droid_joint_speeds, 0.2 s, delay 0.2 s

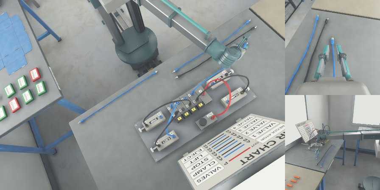R joints -13 85 204 204 52 -90 83, 842 361 55, -23 75 -62, 96 29 0, 21. Torso joints 630. Base. Camera 1158 -243 1066, -36 1 -93, 51 84 -19

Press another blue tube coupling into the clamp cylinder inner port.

[-0.04, 0.00, -0.001, -0.001, 0.00, 0.03, 0.02, 0.78, 0.000, 0.000, 0.000, 0.00]
